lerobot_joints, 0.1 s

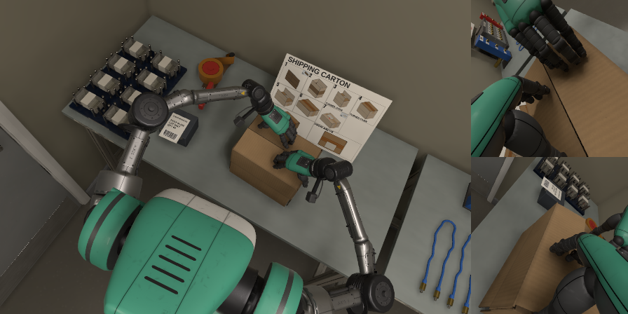R joints 53 52 -46 109 -90 73 143, 448 -129 1036, 8 0 -100, 17 99 2, 96, tips 15 -12 123, 21 105 125, 6 107 125, -15 106 122, -28 102 104. L joints 104 18 -115 66 -37 52 105, 558 -21 1037, 16 -3 -99, 17 99 -1, 96, tips 15 12 123, 23 -105 124, 4 -106 125, -12 -107 122, -28 -104 102. Torso joints 331. Base. Camera -67 -82 2122, 41 12 -91, 44 -90 8
{"right_j1.pos": 53.1, "right_j2.pos": 52.3, "right_j3.pos": -46.4, "right_j4.pos": 109.0, "right_j5.pos": -90.3, "right_j6.pos": 73.1, "right_j7.pos": 143.0, "right_grip.pos": 100, "right_thumb_x.pos": 15.0, "right_thumb_y.pos": -12.1, "right_thumb_z.pos": 122.7, "right_index_x.pos": 20.6, "right_index_y.pos": 104.6, "right_index_z.pos": 124.6, "right_middle_x.pos": 6.2, "right_middle_y.pos": 107.3, "right_middle_z.pos": 125.0, "right_ring_x.pos": -14.8, "right_ring_y.pos": 106.1, "right_ring_z.pos": 122.1, "right_little_x.pos": -27.6, "right_little_y.pos": 101.8, "right_little_z.pos": 103.7, "left_j1.pos": 104.4, "left_j2.pos": 17.8, "left_j3.pos": -114.6, "left_j4.pos": 65.7, "left_j5.pos": -37.2, "left_j6.pos": 51.7, "left_j7.pos": 104.9, "left_grip.pos": 100, "left_thumb_x.pos": 15.3, "left_thumb_y.pos": 12.2, "left_thumb_z.pos": 123.0, "left_index_x.pos": 23.3, "left_index_y.pos": -105.5, "left_index_z.pos": 124.3, "left_middle_x.pos": 4.1, "left_middle_y.pos": -106.2, "left_middle_z.pos": 125.4, "left_ring_x.pos": -12.5, "left_ring_y.pos": -107.3, "left_ring_z.pos": 121.7, "left_little_x.pos": -28.0, "left_little_y.pos": -104.4, "left_little_z.pos": 102.1, "t1.pos": 331.5, "forward.pos": 0.0, "left.pos": 0.0, "turn_left.pos": 0.0}

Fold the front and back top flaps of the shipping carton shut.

{"right_j1.pos": 53.4, "right_j2.pos": 50.9, "right_j3.pos": -47.4, "right_j4.pos": 106.3, "right_j5.pos": -90.4, "right_j6.pos": 74.2, "right_j7.pos": 142.9, "right_grip.pos": 100, "right_thumb_x.pos": 15.1, "right_thumb_y.pos": -11.8, "right_thumb_z.pos": 123.4, "right_index_x.pos": 20.6, "right_index_y.pos": 106.4, "right_index_z.pos": 124.5, "right_middle_x.pos": 3.3, "right_middle_y.pos": 106.1, "right_middle_z.pos": 125.2, "right_ring_x.pos": -14.8, "right_ring_y.pos": 105.1, "right_ring_z.pos": 122.1, "right_little_x.pos": -28.2, "right_little_y.pos": 104.3, "right_little_z.pos": 102.1, "left_j1.pos": 102.9, "left_j2.pos": 16.6, "left_j3.pos": -114.5, "left_j4.pos": 63.3, "left_j5.pos": -36.7, "left_j6.pos": 53.3, "left_j7.pos": 104.0, "left_grip.pos": 100, "left_thumb_x.pos": 15.3, "left_thumb_y.pos": 11.7, "left_thumb_z.pos": 122.8, "left_index_x.pos": 27.0, "left_index_y.pos": -106.8, "left_index_z.pos": 123.6, "left_middle_x.pos": 4.1, "left_middle_y.pos": -106.1, "left_middle_z.pos": 125.4, "left_ring_x.pos": -12.7, "left_ring_y.pos": -106.8, "left_ring_z.pos": 121.8, "left_little_x.pos": -27.9, "left_little_y.pos": -104.6, "left_little_z.pos": 102.5, "t1.pos": 331.2, "forward.pos": 0.0, "left.pos": 0.0, "turn_left.pos": 0.0}
